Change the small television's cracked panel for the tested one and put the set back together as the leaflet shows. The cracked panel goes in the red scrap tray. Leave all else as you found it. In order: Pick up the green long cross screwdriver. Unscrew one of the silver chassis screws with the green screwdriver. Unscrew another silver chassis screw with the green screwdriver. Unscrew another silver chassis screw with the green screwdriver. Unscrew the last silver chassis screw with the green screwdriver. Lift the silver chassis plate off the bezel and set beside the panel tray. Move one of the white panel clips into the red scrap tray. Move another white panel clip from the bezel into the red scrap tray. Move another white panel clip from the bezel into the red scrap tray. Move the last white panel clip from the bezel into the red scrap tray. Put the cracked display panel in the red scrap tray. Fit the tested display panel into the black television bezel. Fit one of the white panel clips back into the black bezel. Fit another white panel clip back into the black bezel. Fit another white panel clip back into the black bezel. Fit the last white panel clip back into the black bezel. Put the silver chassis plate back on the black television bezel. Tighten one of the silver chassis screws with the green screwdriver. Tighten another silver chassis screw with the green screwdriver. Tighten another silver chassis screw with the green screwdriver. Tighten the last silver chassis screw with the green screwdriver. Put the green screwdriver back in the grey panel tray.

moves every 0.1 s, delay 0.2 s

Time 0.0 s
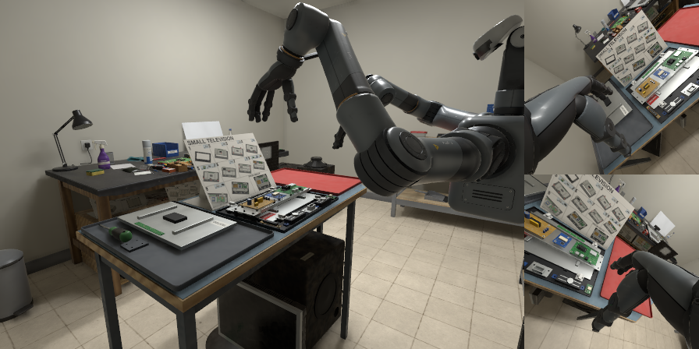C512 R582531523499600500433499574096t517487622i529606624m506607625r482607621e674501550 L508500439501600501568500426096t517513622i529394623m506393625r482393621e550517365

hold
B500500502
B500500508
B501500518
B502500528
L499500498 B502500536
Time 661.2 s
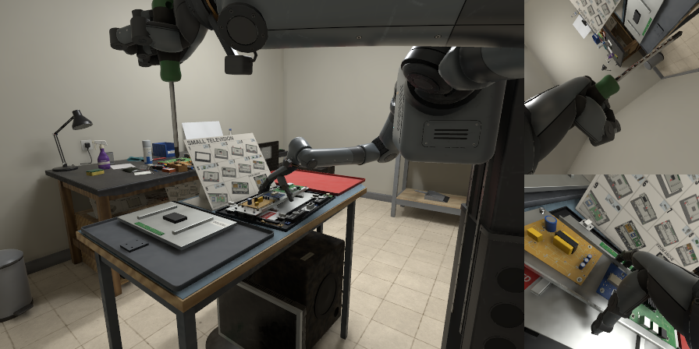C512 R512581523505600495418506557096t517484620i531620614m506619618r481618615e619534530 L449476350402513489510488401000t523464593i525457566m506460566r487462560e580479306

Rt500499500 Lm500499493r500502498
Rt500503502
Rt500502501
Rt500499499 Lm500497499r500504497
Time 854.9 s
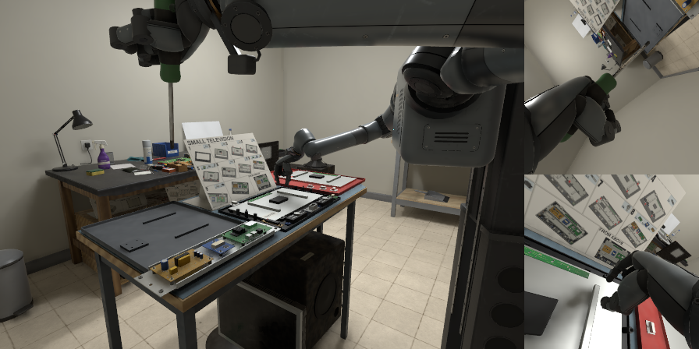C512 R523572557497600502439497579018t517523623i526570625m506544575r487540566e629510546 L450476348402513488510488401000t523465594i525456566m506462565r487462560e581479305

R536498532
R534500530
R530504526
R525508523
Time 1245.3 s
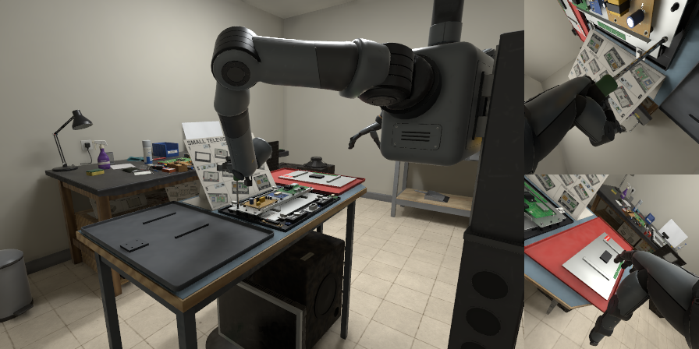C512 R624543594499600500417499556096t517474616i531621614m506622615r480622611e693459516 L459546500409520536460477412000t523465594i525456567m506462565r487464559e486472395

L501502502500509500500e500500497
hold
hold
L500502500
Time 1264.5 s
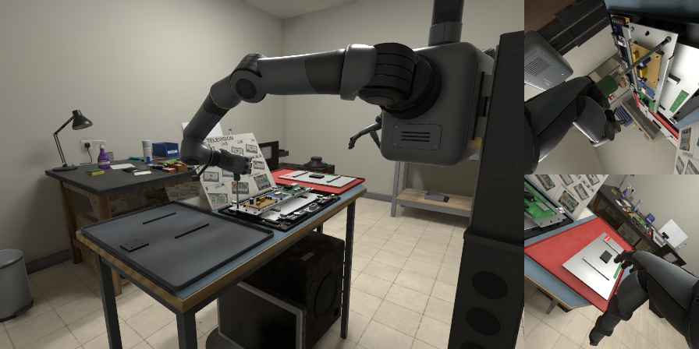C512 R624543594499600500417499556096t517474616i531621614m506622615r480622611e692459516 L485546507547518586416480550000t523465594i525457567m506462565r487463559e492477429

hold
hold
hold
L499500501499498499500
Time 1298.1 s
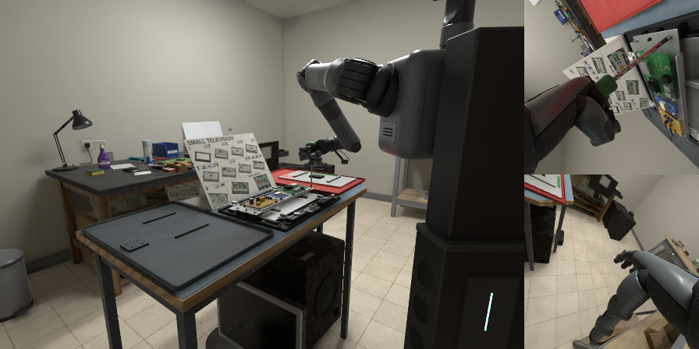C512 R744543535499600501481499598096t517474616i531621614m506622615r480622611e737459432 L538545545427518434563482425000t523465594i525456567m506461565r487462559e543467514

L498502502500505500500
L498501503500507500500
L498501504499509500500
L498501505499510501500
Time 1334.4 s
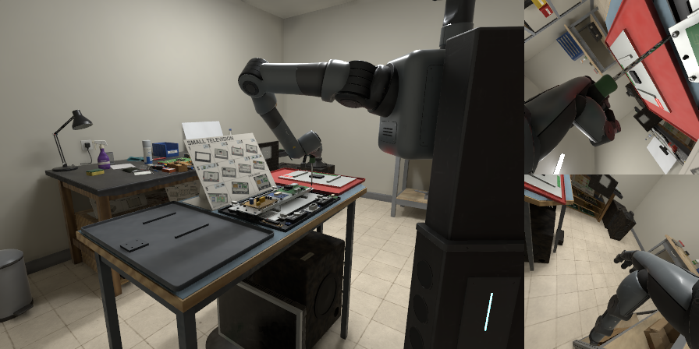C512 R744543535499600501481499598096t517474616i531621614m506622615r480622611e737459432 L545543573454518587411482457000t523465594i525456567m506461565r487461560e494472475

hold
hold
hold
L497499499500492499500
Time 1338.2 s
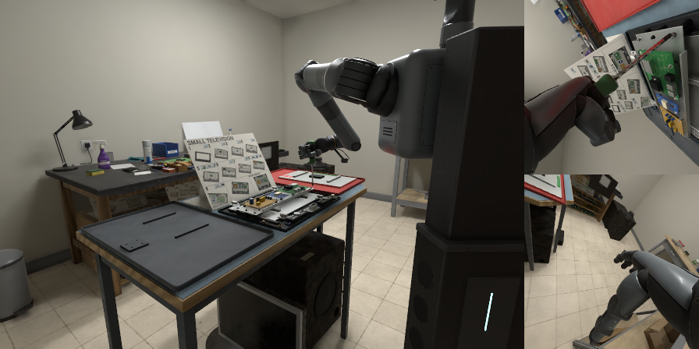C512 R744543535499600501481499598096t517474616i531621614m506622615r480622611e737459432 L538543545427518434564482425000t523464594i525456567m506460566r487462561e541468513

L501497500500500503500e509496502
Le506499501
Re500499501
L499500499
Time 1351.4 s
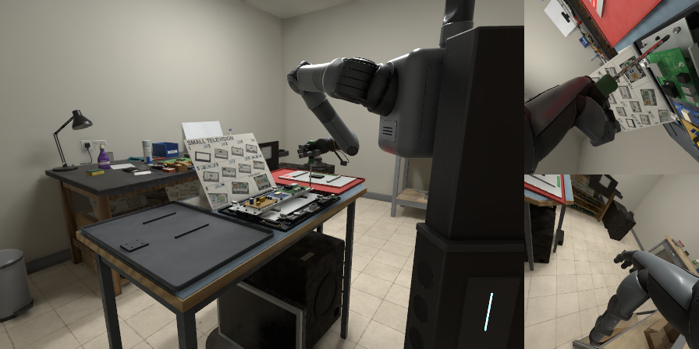C512 R744543535499600501481499598096t517474616i531621614m506622615r480622611e737458432 L536543548413515452546485412000t523464594i525457567m506460566r487465559e535469511

L502501496500489499500e512498503
L502500497500492500500m500500498r500497501e509498502
L501500498500495500500r500495502e506499501
L501500499m500499497r500494502
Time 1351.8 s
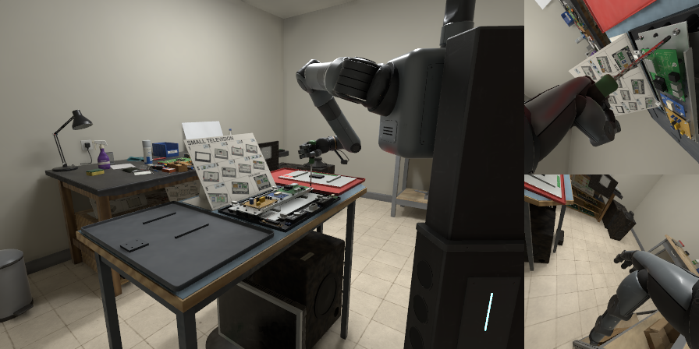C512 R744543536499600501481499598096t517474616i531621614m506622615r480622611e737458432 L538543546425515436562485423000t523464594i525457567m506460566r487464559e542467514

Lm500499495
Lm500499493r500496499
Lm500500492r500498497
hold
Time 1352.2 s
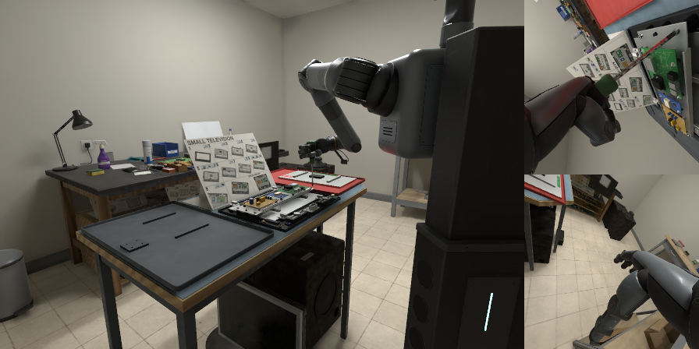C512 R744543535499600501481499598096t517474616i531621614m506622615r480622611e737459432 L538543545426515434565485425000t523464594i525456567m506459567r487461561e544467514

hold
L499500500m500501498r500502498
Lm500500497r500503496
Lm500500496r500503495
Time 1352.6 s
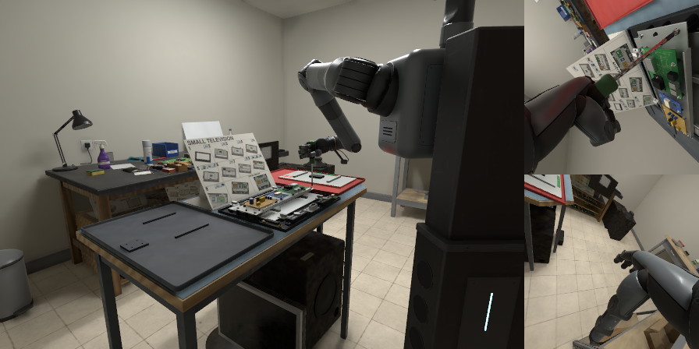C512 R744543536499600501481499598096t517474616i531621614m506622615r480622611e737459432 L538543545426515434564485425000t523464594i525456567m506459566r487461561e544467514

Lm500499495r500501494
Lm500499494r500499495
Lm500499493r500497496
L500502499500500499500e502498500
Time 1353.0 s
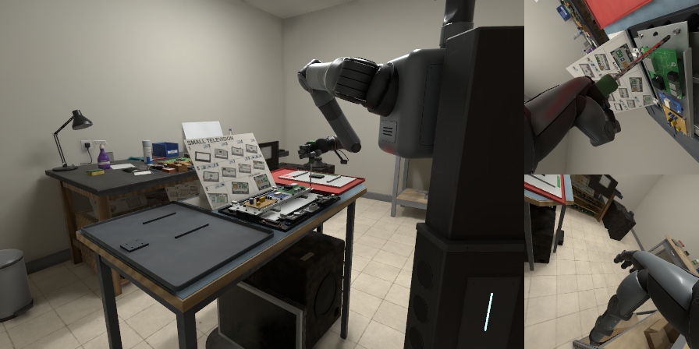C512 R744543535499600501481499598096t517474616i531621614m506622615r480622611e737459432 L538543545426515434564485425000t523464594i525457567m506460566r487465559e544467514

L500503499e505497501
L500503500m500500499r500498501e507497501
L500503501500500499500m500499498r500497501e507497501
L500503500r500495501
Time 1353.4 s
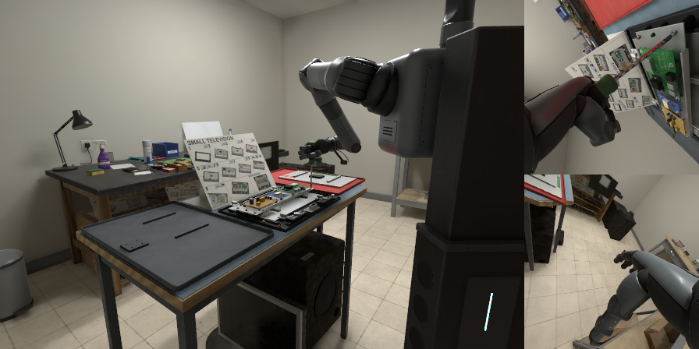C512 R744543536499600501481499598096t517474616i531621614m506622615r480622611e737458432 L538544545427515434564485425000t523464594i525457567m506460566r487464559e545466514

L500502500m500498495
Lm500499494
Lm500499492r500497498
hold
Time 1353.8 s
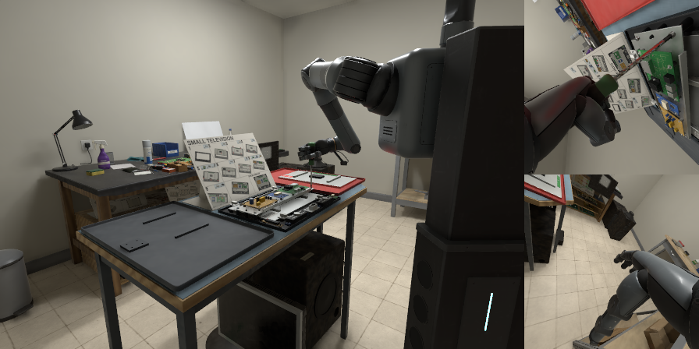C512 R744543535499600501481499598096t517474616i531621614m506622615r480622611e737458432 L538545545427516434564484425000t523464594i525456568m506459567r487462561e547466514

hold
L500502500500501500500m500501498r500501499
Lm500501497r500501498
L499502501499503500500m500501496r500501496
L498502503499505500500m500500495
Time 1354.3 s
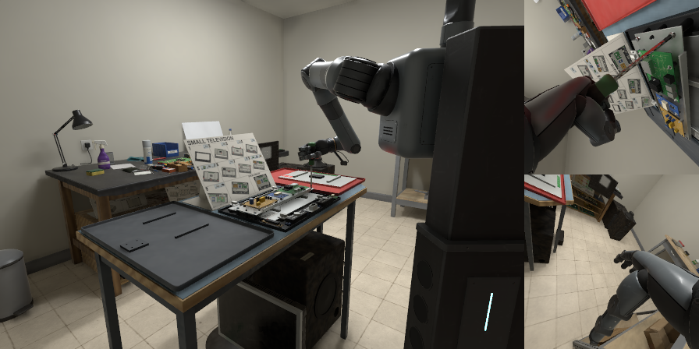C512 R744543535499600501481499598096t517474616i531621614m506622615r480622611e737458432 L538545545426516434564485425000t523464594i525456567m506460566r487463560e547466514

L497502503499507500500m500499494r500499495
L496502504500509501500m500499493r500498496
L496502504500510501500
L497502505499512501500
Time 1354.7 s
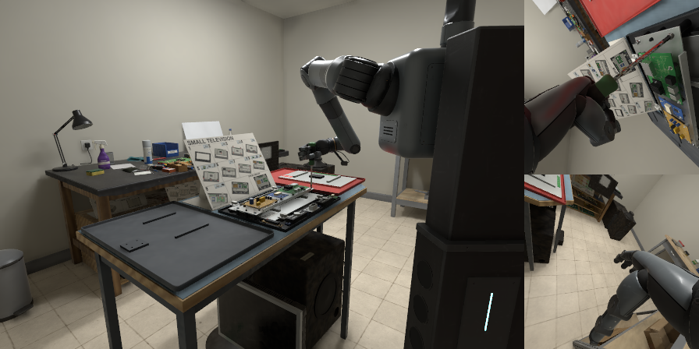C512 R744543535499600501481499598096t517474616i531621614m506622615r480622611e737458432 L537545546421517441557484419000t523465594i525457567m506460566r487464560e546464514

L497502507499515501500
L497502508499517501500
L497502508500519501500m500499499r500499500
L497502508500519501500m500499498r500497500e500490497
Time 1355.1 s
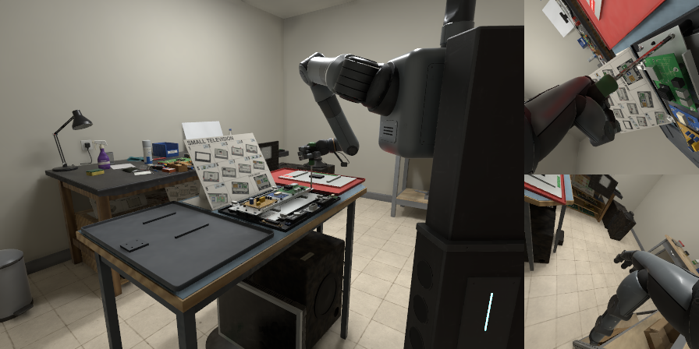C512 R744543535499600501481499598096t517474616i531621614m506622615r480622611e737458432 L535545550411517458540484410000t523465594i525457567m506460566r487464559e544461513

L498502508499519501500m500498498r500496500e497492497
L499502509499519501500m500498496e485499496
L499502509500519501500m500498494r500496499e476505495
L499503509500520501500m500499493r500497498e473507493
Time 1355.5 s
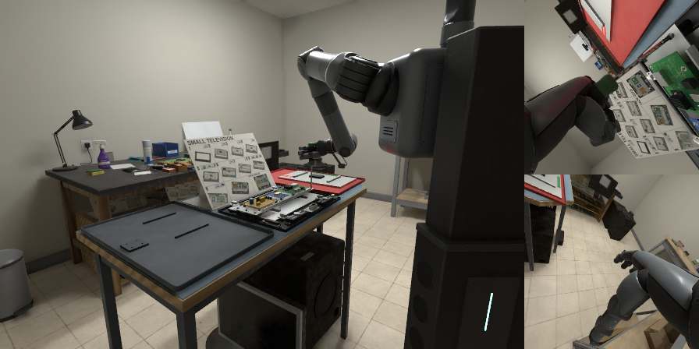C512 R744543535499600501481499598096t517474616i531621614m506622615r480622611e737458432 L534545554403516484513484402000t523465594i525456568m506459567r487463560e542457511

L500502509500520501500e473508491
L501502509499519501500e473509489
L502502509500519501500m500501498r500500499e473509488
L502503509500520501500m500501497r500500498e472509487
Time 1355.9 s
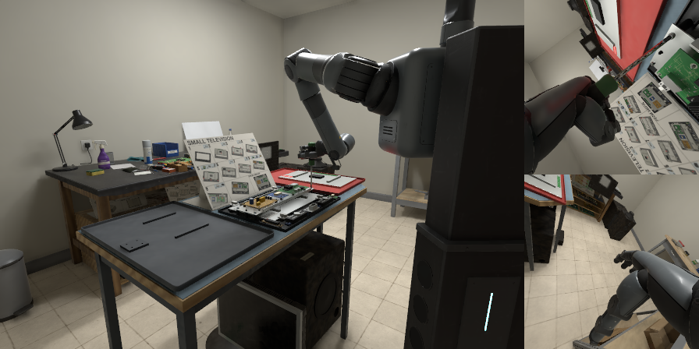C512 R744543535499600501481499598096t517474616i531621614m506622615r480622611e737458432 L534545559402516512485485402000t523464594i525456567m506459566r487462560e531459508

L502503508500520501500m500501496r500500497e472509486
L502503507500519501500m500501494e473510484
L503503507500519501500m500500493r500499496e474510482
L504503507500520501500m500500493r500498496e475510480
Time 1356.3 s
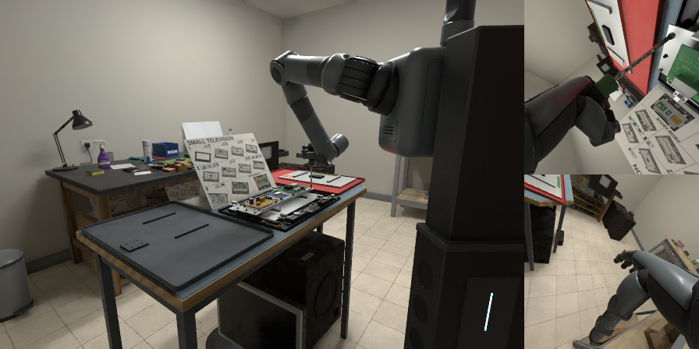C512 R744543535499600501481499598096t517474616i531621614m506622615r480622611e737458432 L535545564410517539458484411000t523465594i525457567m506460566r487463560e519462502

L505502507501520501500e476510479
L505502507501520501500e477511478
L505502506501519501500e479510478
L505502505501518501500e482509479
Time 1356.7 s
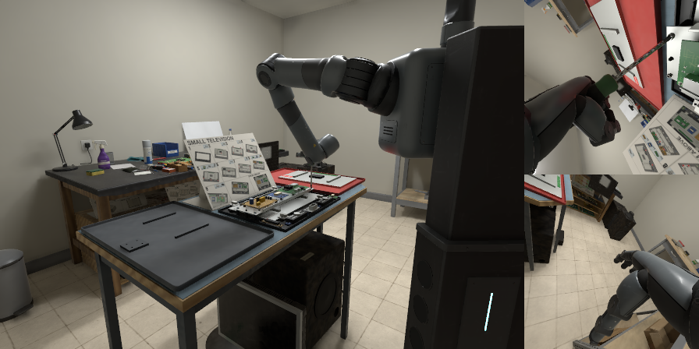C512 R744543535499600501481499598096t517474616i531621614m506622615r480622611e737458432 L538545569424517563435485426000t523465594i525457567m506460566r487464559e508465493

L503502503501512501500e489506487
Le495503495
hold
hold
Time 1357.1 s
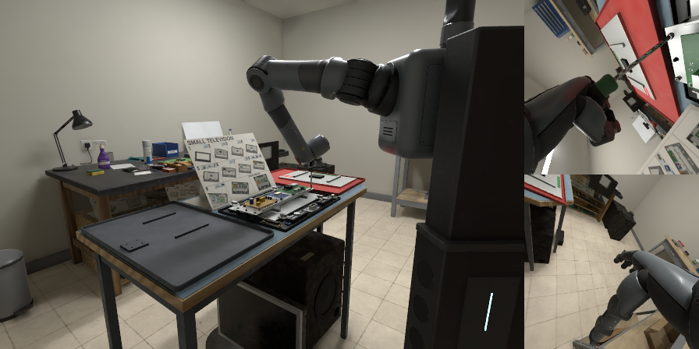C512 R744543535499600501481499598096t517474616i531621614m506622615r480622611e737459432 L541545571439516577421485441000t523465594i525457567m506460566r487464559e500468485

L502502501501506501500e496503495
L504502502501512501500e492505489
L505502502501516501500e489506484
L506502503501518501500e491504486
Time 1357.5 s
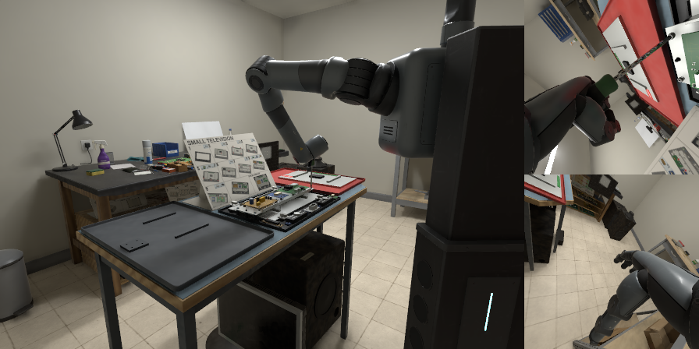C512 R744543535499600501481499598096t517474616i531621614m506622615r480622611e737458432 L542545572444516581417485446000t523465594i525457567m506460566r487464559e499469484

L507502504500519500500
L508503504500519500500
L508503503501519501500
L507503502501519501500
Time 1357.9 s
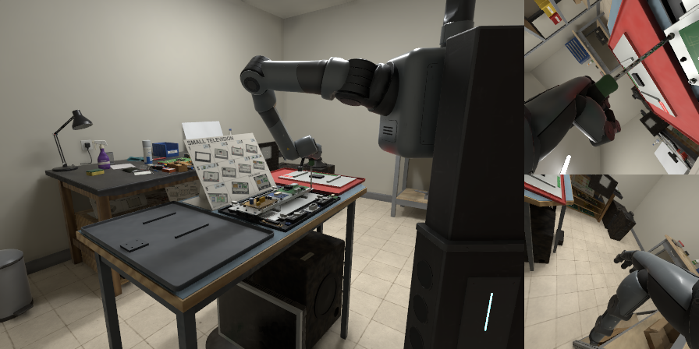C512 R744543535499600501481499598096t517474616i531621614m506622615r480622611e737458432 L546545574467516593406485469000t523465594i525457567m506460566r487464559e496470478

L508503501500520500500
L508502500500520500500
L508502499500519501500
L508502498500519501500
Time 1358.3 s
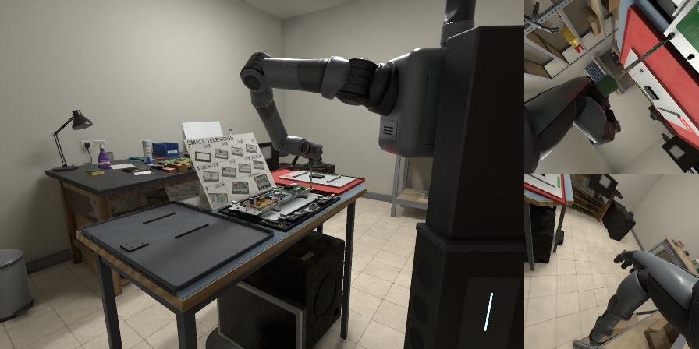C512 R744543535499600501481499598096t517474616i531621614m506622615r480622611e737458432 L551545574495516599401485497000t523465594i525457567m506460566r487464559e496468478

L508502497500519500500
L508502497501519500500
L508502497501519500500
L508503496500519500500
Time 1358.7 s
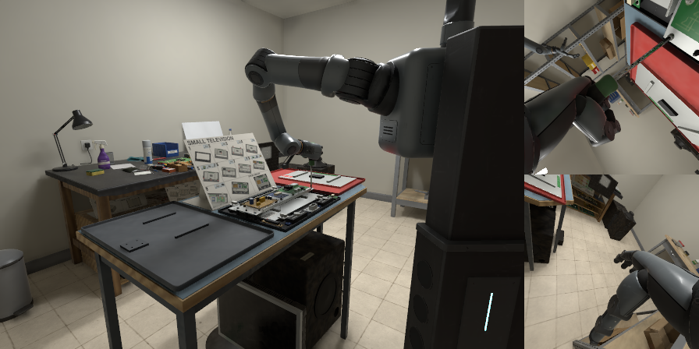C512 R744543535499600501481499598096t517474616i531621614m506622615r480622611e737458432 L556545573522515596404485525000t523465594i525457567m506460566r487464559e499464482

L508503496500519500500
L508503496500519500500
L507503495501519500500
L506503494501519500500
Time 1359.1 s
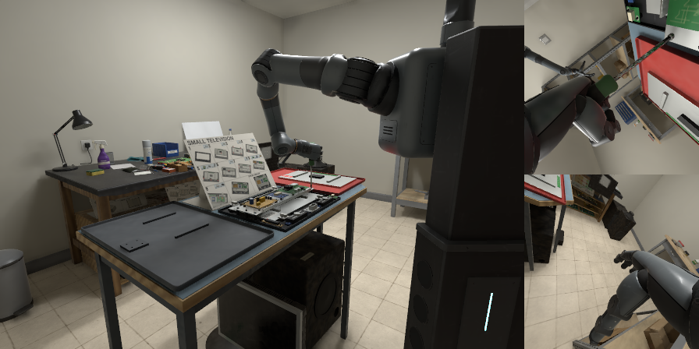C512 R744543535499600501481499598096t517474616i531621614m506622615r480622611e737458432 L561545572548516586415484550000t523465594i525457567m506460566r487464559e504463488

L506503493500519499500
L506503493500519499500
L505503494501517499500
L504503495501514499500
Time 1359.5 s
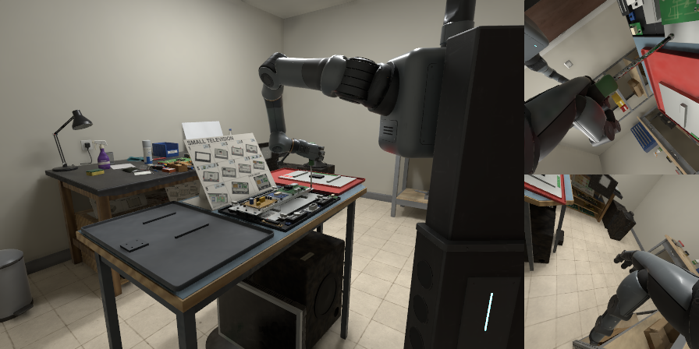C512 R744543535499600501481499598096t517474616i531621614m506622615r480622611e737458432 L565545569570516569433484572000t523465594i525457567m506460566r487464559e510465495

L502503496
L500503498501503499500
hold
hold
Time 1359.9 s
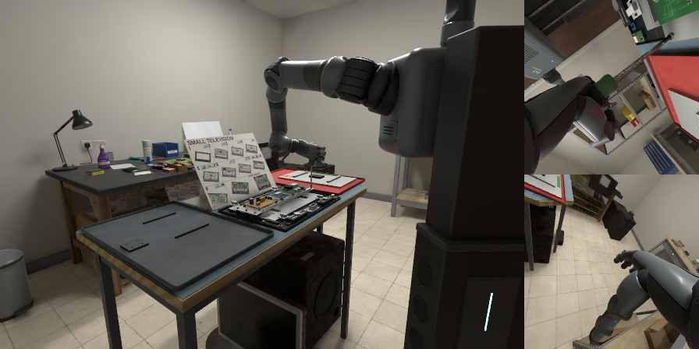C512 R744543535499600501481499598096t517474616i531621614m506622615r480622611e737458432 L567545566580516557445484582000t523465594i525456567m506460566r487464559e514467499

L500501501500499499500
L501498502500498500500
L500496502500497499500
L499494501500496499500
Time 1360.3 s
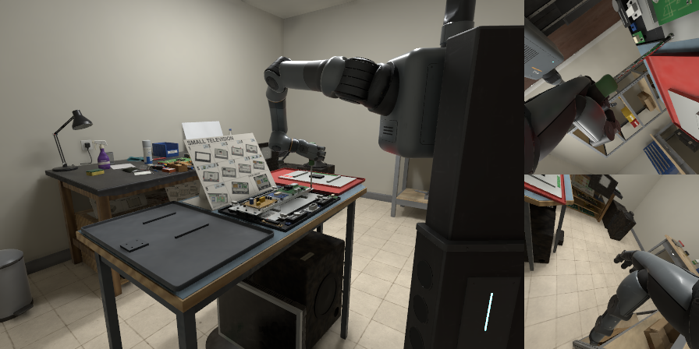C512 R744543535499600501481499598096t517474616i531621614m506622615r480622611e737458432 L567545567580517557445484582000t523465594i525456567m506460566r487464559e514467500

L497495502500491499500
L495497504500485500500
L494498505500482500500
L493498505500482500500
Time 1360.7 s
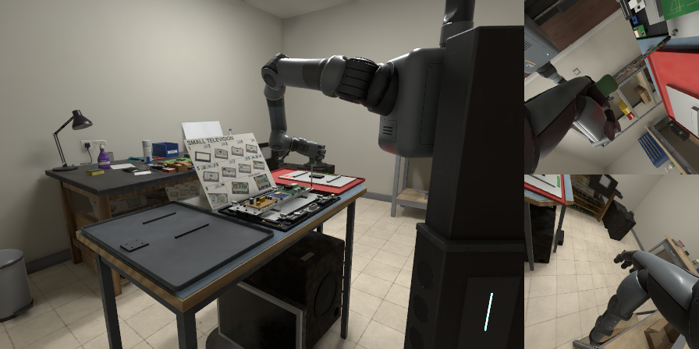C512 R744543536499600501481499598096t517474616i531621614m506622615r480622611e737458432 L566543568574516566436484575000t523465594i525456567m506460566r487464559e512465497

L493499506500482500500
L493499506500482500500
L493499505500482500500
L493499504500482500500
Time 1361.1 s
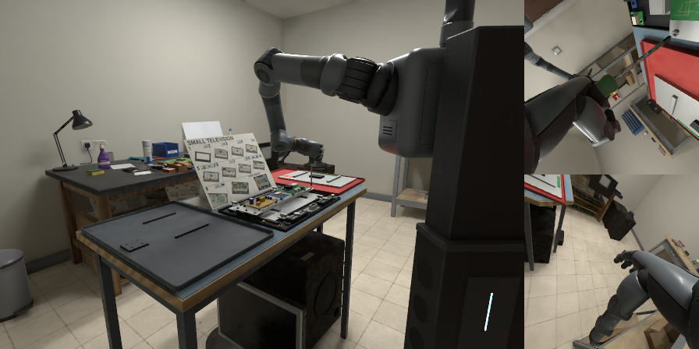C512 R744543535499600501481499598096t517474616i531621614m506622615r480622611e737458432 L562543571553516583418484555000t523465594i525456567m506460566r487464559e506462491

L492500503500482500500
L492501502500481500500
L492501502500482500500
L492500501500482500500
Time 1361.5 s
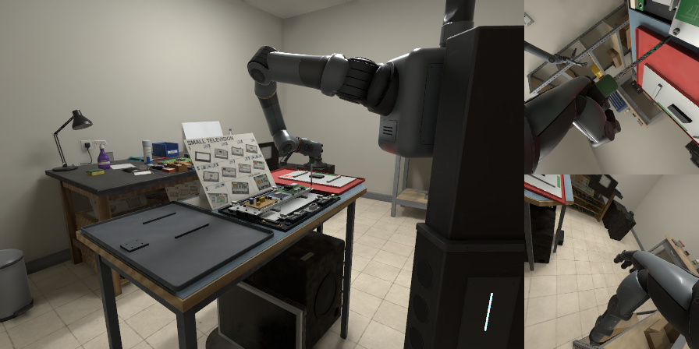C512 R744543535499600501481499598096t517474616i531621614m506622615r480622611e737458432 L557543574528516595406484530000t523465594i525456567m506460566r487464559e501462484

L492500500500482500500
L491500499500482500500
L491499500500482500500
L491498500500482500500
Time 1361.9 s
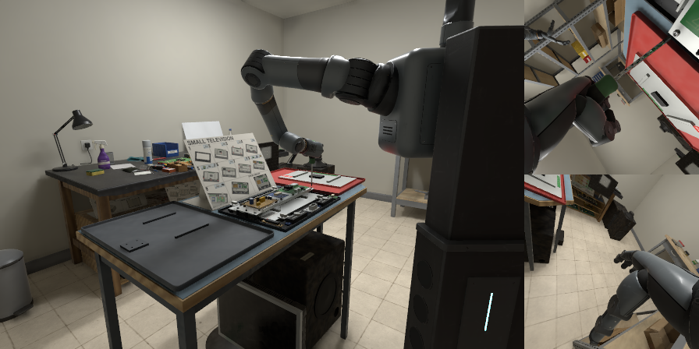C512 R744543535499600501481499598096t517474616i531621614m506622615r480622611e737458432 L553543574500516599401484503000t523465594i525456567m506461566r487464559e496465478

L491499499500482500500
L490499498501481500500
L491499498501481500500
L491501497500481500500
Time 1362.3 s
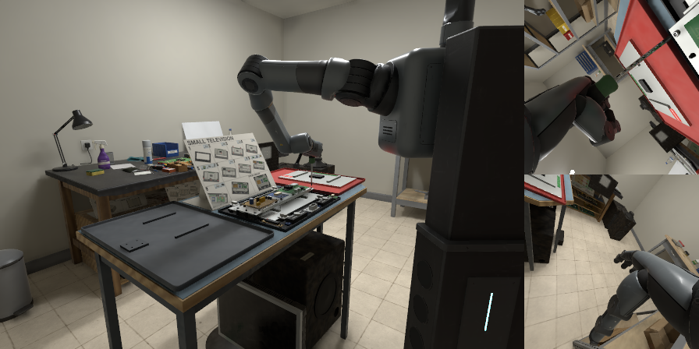C512 R744543535499600501481499598096t517474616i531621614m506622615r480622611e737458432 L548543574474517595404484476000t523465594i525456567m506461566r487464559e494470474

L491501497500481500500
L492501497501482500500e506504513
L495500498501489500500
hold
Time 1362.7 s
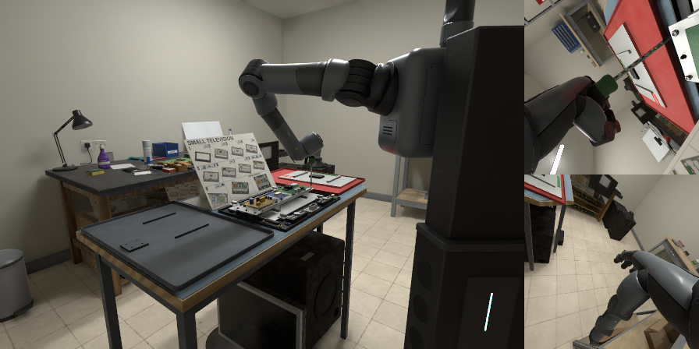C512 R744543535499600501481499598096t517474616i531621614m506622615r480622611e737458432 L543543572448517584415484451000t523465594i525456567m506461566r487464559e494472476

L500500500500499500500
hold
hold
hold
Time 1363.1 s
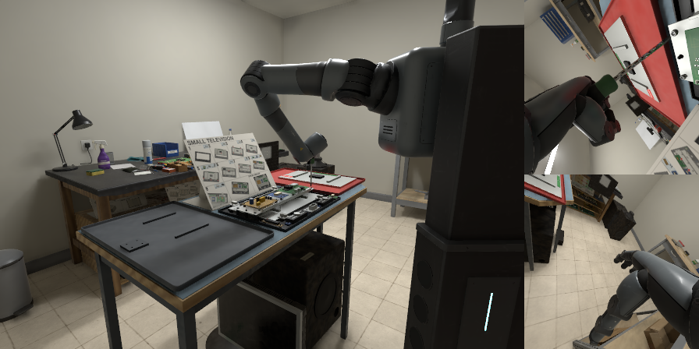C512 R744543535499600501481499598096t517474616i531621614m506622615r480622611e737458432 L542543572443517580418484445000t523465594i525456567m506461566r487464559e496473479

hold
L501499500
hold
L501499500
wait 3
L497499497500492500500
L494498495500484500500
L493499494499482500500
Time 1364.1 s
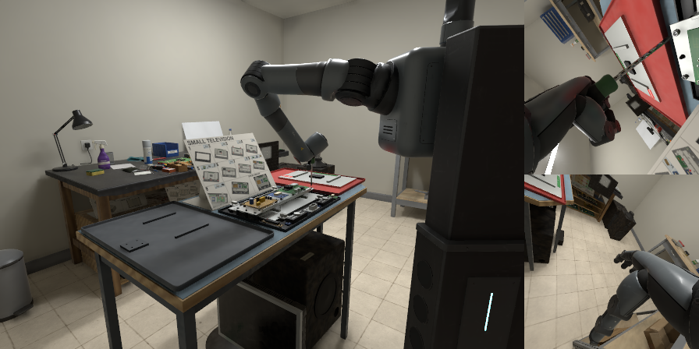C512 R744543536499600501481499598096t517474616i531621614m506622615r480622611e737458432 L542543572443517580418484445000t523465594i525456567m506461566r487464559e496473479

L494500493499481501500
L494500492500481501500
L494500492500481500500e513507517
L495500492500481500500
